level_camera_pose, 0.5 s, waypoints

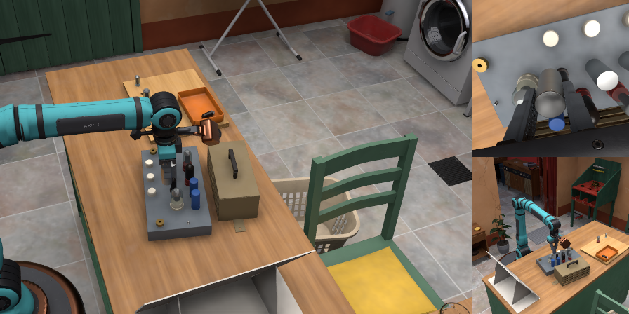R -145 1153 1190, 0 100 0, -17 0 98, 30. Base. Camera 1312, 4 67 74, 100 -5 0
R464788548500600500483500598030 B500500500

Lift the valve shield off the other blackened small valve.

R458803540500600500483500598021
